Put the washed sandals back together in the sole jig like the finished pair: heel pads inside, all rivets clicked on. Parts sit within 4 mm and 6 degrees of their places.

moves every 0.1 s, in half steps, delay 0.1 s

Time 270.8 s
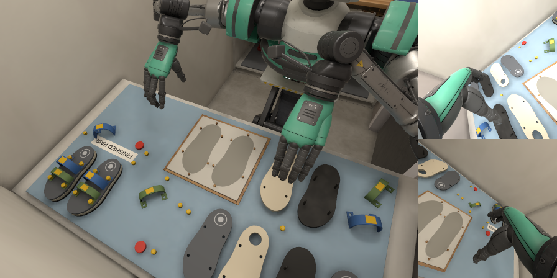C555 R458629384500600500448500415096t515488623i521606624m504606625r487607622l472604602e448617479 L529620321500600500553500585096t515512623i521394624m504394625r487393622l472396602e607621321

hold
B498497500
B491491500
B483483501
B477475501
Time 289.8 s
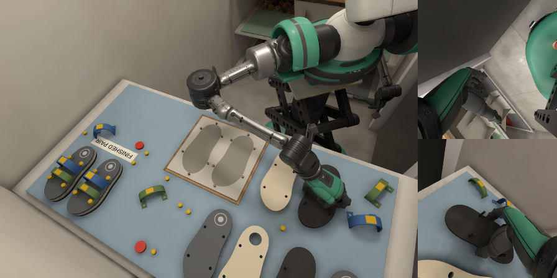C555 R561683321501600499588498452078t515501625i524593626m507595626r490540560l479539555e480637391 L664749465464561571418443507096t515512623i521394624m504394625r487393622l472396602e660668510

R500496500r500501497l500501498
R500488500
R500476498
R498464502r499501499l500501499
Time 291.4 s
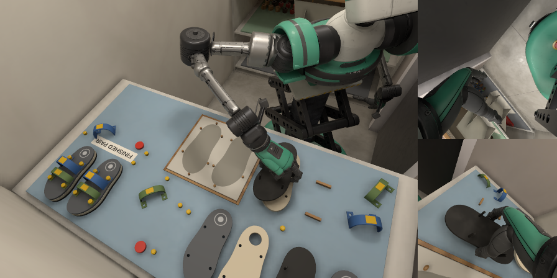C555 R527672339502600498588498452078t515500625i524593626m507595626r490542556l478542551e475620429 L664749465464561571418443507096t515512623i521394624m504394625r487393622l472396602e660669510

R427504542
R429502542502500502500
R431500542
R435502539
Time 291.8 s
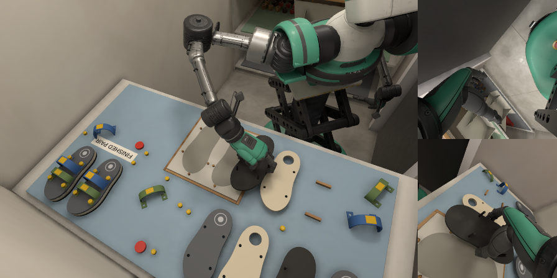C555 R511673348501600498588498452078t515500625i524593626m507595626r490542556l478542551e478619442 L664749465464561571418443507096t515512623i521394624m504394625r487393622l472396602e660669510

R444510534
R461520522
R476528511
R489528507
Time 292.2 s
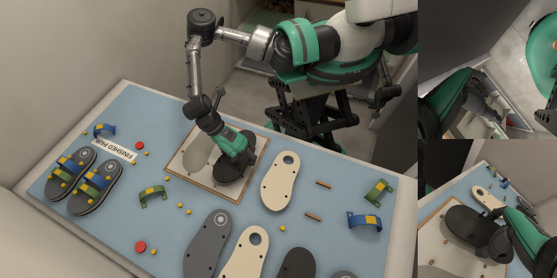C555 R501676354501600499588499452078t515500625i524593626m507595626r490542556l478542551e480619446 L664749465464561571418443507096t515512623i521394624m504394625r487393622l472396602e660669510

R495522505
hold
R500502500
hold
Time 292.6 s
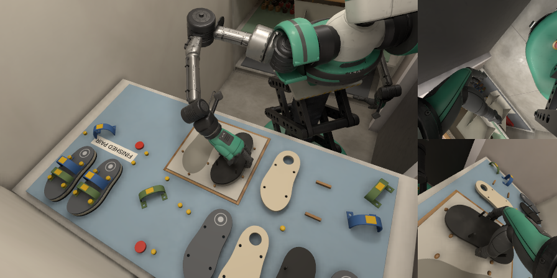C555 R500680355501600499588499452078t515500625i524593626m507595626r490542556l478542551e480620446 L664749465464561571418443507096t515512623i521394624m504394625r487393622l472396602e660669510

hold
hold
hold
R502498500
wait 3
R502502500
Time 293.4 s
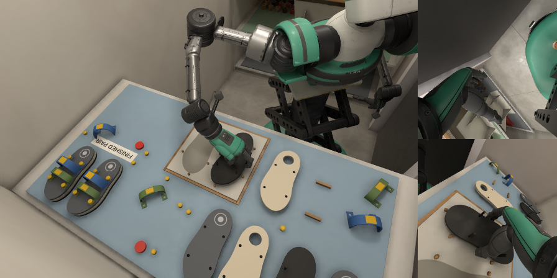C555 R500680355501600499588499452078t515500625i524593626m507595626r490542556l478542551e480620446 L664749465464561571418443507096t515512623i521394624m504394625r487393622l472396602e660669510

R502504500500500498500
R502506500498500498500
R500506500
R500504500
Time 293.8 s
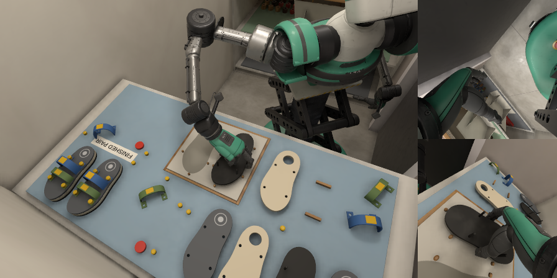C555 R500681355502600498588498452078t515500625i524593626m507595626r490542556l478542551e480620446 L664749465464561571418443507096t515512623i521394624m504394625r487393622l472396602e660669510

hold
hold
R500506500
R498508500
R498510500500500498500
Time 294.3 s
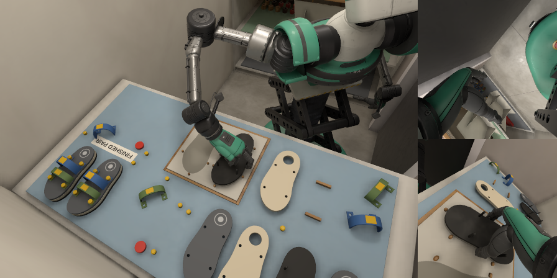C555 R500681355501600498588498452078t515500625i524592626m507594626r490542556l478542551e480620446 L664749465464561571418443507096t515512623i521394624m504394625r487393622l472396602e660669510

hold
hold
Rt501512501i500494500m499494500
Rt499500500i500501500m500500501
Rt500499500m500501500
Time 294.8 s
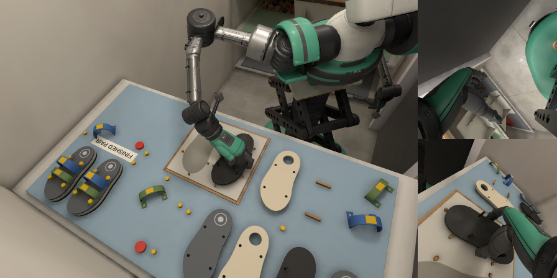C555 R501681355501600498588498452079t515500624i524593626m506595626r490542556l478542551e480620446 L664749465464561571418443507096t515512623i521394624m504394625r487393622l472396602e660669510

Rt500498500i500501500m500502500
Rt500498500i500502500m500503500
Rt500497500i500503500m500503500
Rt500492499i500507500m500507500r500500503l500498503
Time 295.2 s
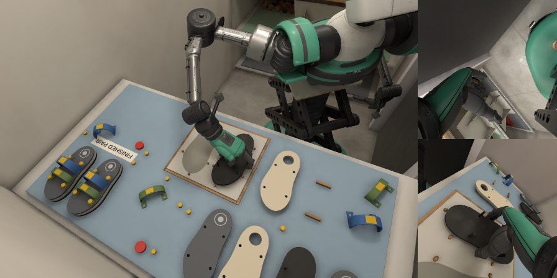C555 R501681355501600498588498452083t515498625i524596626m507597625r490542556l478542551e480620446 L664749465464561571418443507096t515512623i521394624m504394625r487393622l472396602e660669510

Rt500491499m500508500r500499504l500499503
Rt500491498m500508500r500497504l501498506
Rm500508500r500499505l501500503
Rl500500503
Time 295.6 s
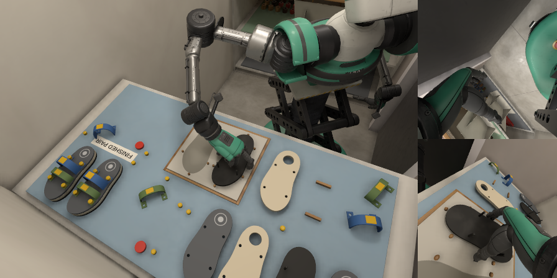C555 R500682355502600498588497452096t515490623i524602626m507603625r490540561l479540556e480620446 L664749465464561571418443507096t515512623i521394624m504394625r487393622l472396602e660669510

Rt500499499r500500504l500500502
Rm499502500r500500502
Rt500502500r500500502
Rt500503501l500500501
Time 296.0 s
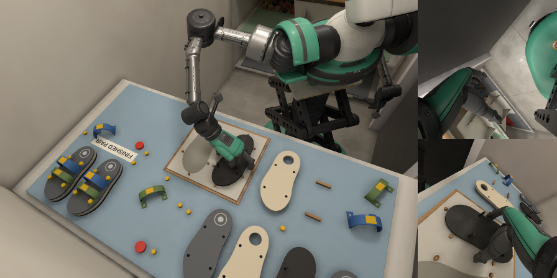C555 R500682355502600498588497452096t515489622i524602626m506606625r490541565l478540558e480620446 L664749465464561571418443507096t515512623i521394624m504394625r487393622l472396602e660669510

R500502500t501506502m500500501r500500501
R502498500t501507502
R500496500m500499501l501499501
R498496504m500498500
R495498505m500497500
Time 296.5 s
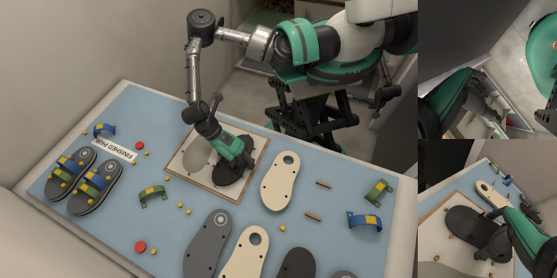C555 R500681355502600498588498452094t516495624i524602626m506605626r490540566l479539559e480620447 L664749465464561571418443507096t515512623i521394624m504394625r487393622l472396602e660669510

R493500505t499497500
Rt499496500
hold
R498500500
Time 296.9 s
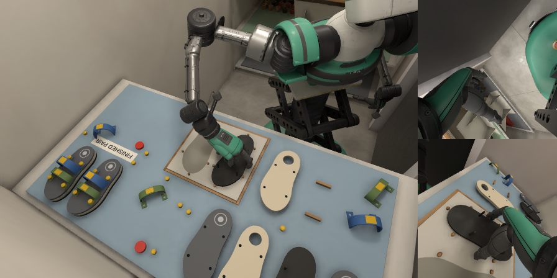C555 R499681356502600498588497452095t515492624i524602626m506603626r490540566l479539560e480620447 L664749465464561571418443507096t515512623i521394624m504394625r487393622l472396602e660669510

hold
Rm500499499
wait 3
R504494500
R504486498
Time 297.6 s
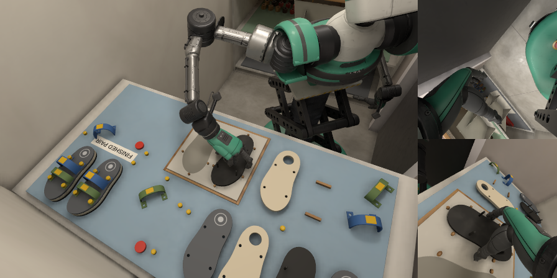C555 R499681356502600498588498452095t515492624i524602626m506602625r490540566l479539560e480620447 L664749465464561571418443507096t515512623i521394624m504394625r487393622l472396602e660669510

R504470498
R504456497m500500501
R503448492
R504448484
